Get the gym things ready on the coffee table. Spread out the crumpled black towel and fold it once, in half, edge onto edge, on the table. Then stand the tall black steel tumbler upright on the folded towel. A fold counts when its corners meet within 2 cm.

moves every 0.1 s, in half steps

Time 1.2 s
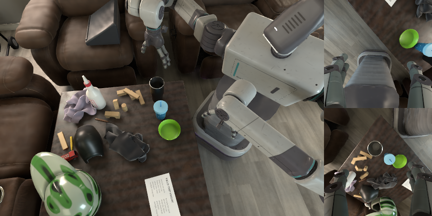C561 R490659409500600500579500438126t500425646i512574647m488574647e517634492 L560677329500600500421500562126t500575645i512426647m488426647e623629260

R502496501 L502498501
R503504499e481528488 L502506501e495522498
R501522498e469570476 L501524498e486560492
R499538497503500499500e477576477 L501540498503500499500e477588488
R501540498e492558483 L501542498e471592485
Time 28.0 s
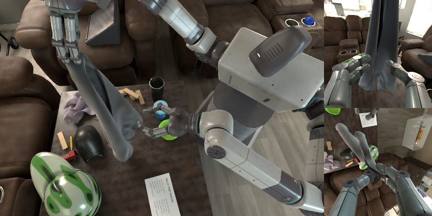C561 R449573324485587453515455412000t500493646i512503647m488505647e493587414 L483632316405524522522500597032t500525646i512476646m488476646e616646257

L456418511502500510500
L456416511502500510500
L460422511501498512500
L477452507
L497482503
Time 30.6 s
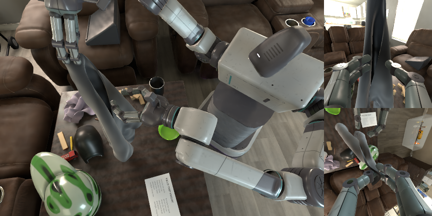C561 R449573324485587453515455412000t500493646i512503647m488505647e493587414 L469611320413516546546499589031t500525646i512476646m488476646e601641267

L485484513499538502500
L485486513499538502500e441516559
L483486514501538503500e443494565
L479488517501534503500e439478574
L478492521499528502500
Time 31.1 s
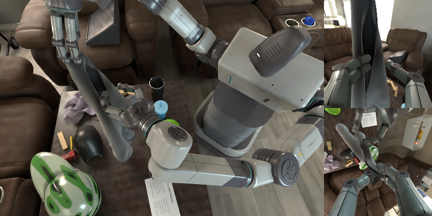C561 R449573324485587453515455412000t500493646i512503647m488505647e493587414 L464608324433515573574500568031t500525646i512476646m488476646e586643283

L482492527499520502500
R505494502 L490496528
L500496530500502500500
L505496528
L505498518
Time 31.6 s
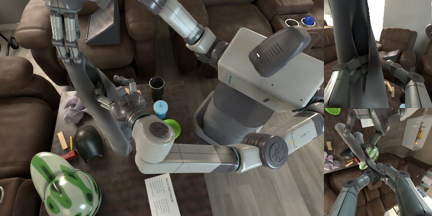C561 R449573324485587453515455412000t500493646i512503647m488505647e493587414 L460608332441515579580500560031t500525646i512476646m488476646e580639292

L506498507
hold
hold
hold
hold
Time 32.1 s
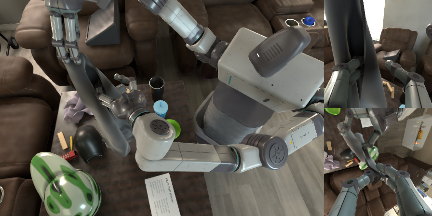C561 R449573324485587453515455412000t500493646i512503647m488505647e493587414 L460608332440515579580500560031t500525646i512476646m488476646e580640292

hold
hold
hold
hold
hold
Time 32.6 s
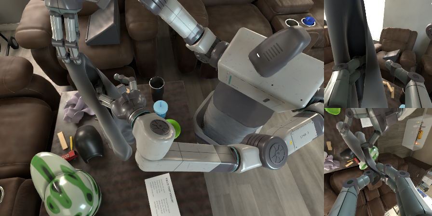C561 R449573324485587453515455412000t500493646i512503647m488505647e493587414 L460608332440515579580500560031t500525646i512476646m488476646e580640292

hold
hold
hold
hold
L506496501
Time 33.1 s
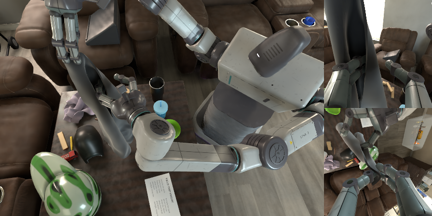C561 R449573324485587453515455412000t500493646i512503647m488505647e493587414 L460608332440515579580500560031t500525646i512476646m488476646e580640292

hold
hold
hold
hold
hold
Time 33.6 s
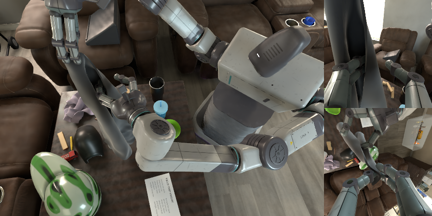C561 R449573324485587453515455412000t500493646i512503647m488505647e493587414 L461608332440515579580500560031t500525646i512476646m488476646e581640292

hold
hold
hold
hold
hold
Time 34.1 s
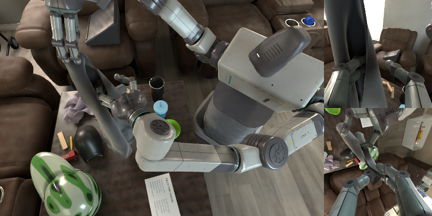C561 R449573324485587453515455412000t500493646i512503647m488505647e493587414 L460608332440515579580500560031t500525646i512476646m488476646e581640292

hold
hold
hold
hold
hold
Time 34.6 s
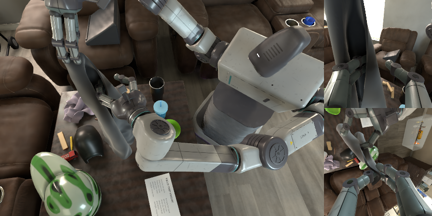C561 R449573324485587453515455412000t500493646i512503647m488505647e493587414 L460608332440515579580500560031t500525646i512476646m488476646e581640292

hold
hold
hold
hold
hold
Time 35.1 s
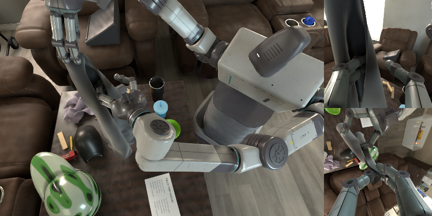C561 R449573324485587453515455412000t500493646i512503647m488505647e493587414 L460608332440515579580500560031t500525646i512476646m488476646e581640292

hold
hold
hold
hold
hold
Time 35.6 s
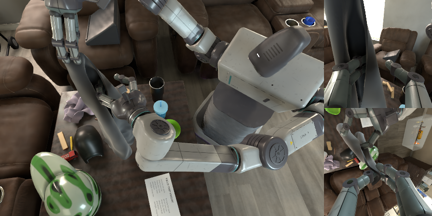C561 R449573324485587453515455412000t500493646i512503647m488505647e493587414 L461608332440515579580500560031t500525646i512476646m488476646e581640292

hold
L503532497t500495500i500504500m500504500
L502566496498500499500
L499580493496498498500t500495500i500504500m500504500
L500576496496498498500t500497499i500501500m500501500
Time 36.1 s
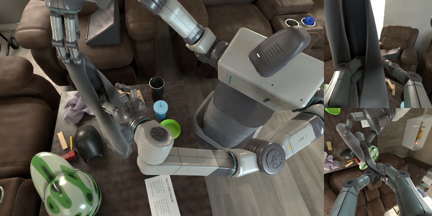C561 R449573324485587453515455412000t500493646i512503647m488505647e493587414 L460617332440516579580500561025t500521646i512479646m488479646e582647289

L500576496497498497500t500491497i500506499m500506499
L500578496497496497500t500498499i500501500m500501500
L499578493496494498500t500495499i500503499m500503499
L500582491495494498500t500493498i500506498m500506498
L499580493495494496500t500494499i500505499m500505499
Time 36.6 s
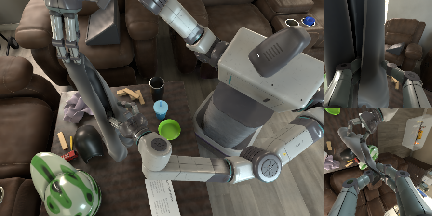C561 R449573324485587453515455412000t500493646i512503647m488505647e493587414 L458642329437521575577500564013t500513644i512484645m488484645e585660286

L499578493495492496500t500498500i500502500m500502500
L501574494497490497500
L502570495497490497500t500502501i500499501m500499501
L504564491497490497500t500502501
L503560493496492498500t500502501i500499501m500499501
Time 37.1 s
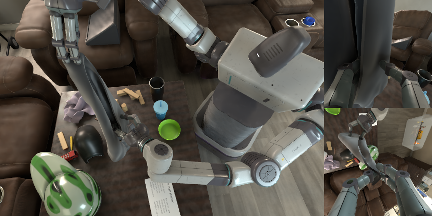C561 R449573324485587453515455412000t500493646i512503647m488505647e493587414 L458663327432525569571500571009t500512644i512486646m488486646e589670283

L503558493496492498500
L505554493497490497500
L506554492497490497500t500501501
L506550492497492497500
L504530495498494499500
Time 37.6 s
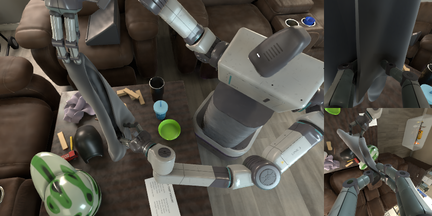C561 R449573324485587453515455412000t500493646i512503647m488505647e493587414 L458679325427529562565500576011t500514645i512485646m488485646e593678282

hold
hold
hold
hold
hold
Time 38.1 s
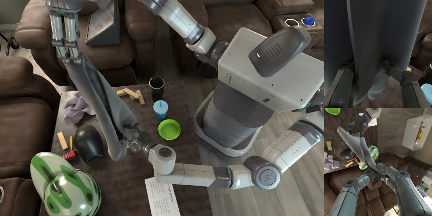C561 R449573324485587453515455412000t500493646i512503647m488505647e493587414 L458680325426529561564500577012t500514645i512485646m488485646e594679282

hold
L502494501
hold
hold
hold
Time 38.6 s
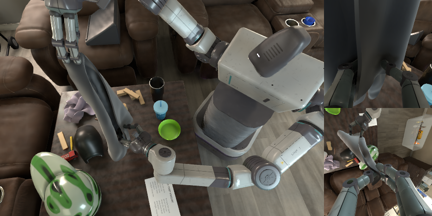C561 R449573324485587453515455412000t500493646i512503647m488505647e493587414 L458680324426529561564500577012t500514645i512485646m488485646e594679282

hold
hold
hold
hold
hold
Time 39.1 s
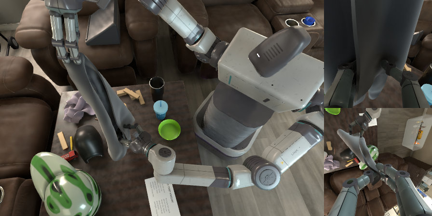C561 R449573324485587453515455412000t500493646i512503647m488505647e493587414 L458680324426529561564500577012t500514645i512485646m488485646e594679282

hold
hold
hold
hold
hold
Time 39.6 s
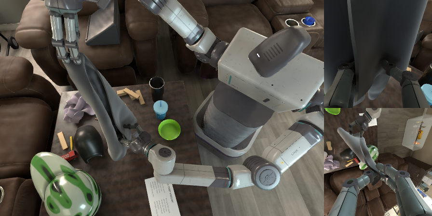C561 R449573324485587453515455412000t500493646i512503647m488505647e493587414 L458680324426529561564500577012t500514645i512485646m488485646e594679282

hold
hold
hold
hold
hold
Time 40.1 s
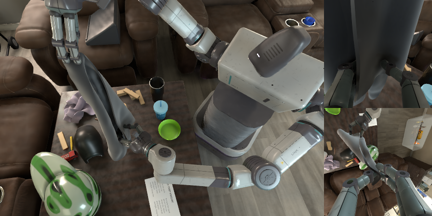C561 R449573324485587453515455412000t500493646i512503647m488505647e493587414 L458680324426529561564500577012t500514645i512485646m488485646e594679282

hold
hold
hold
hold
hold
L511500490
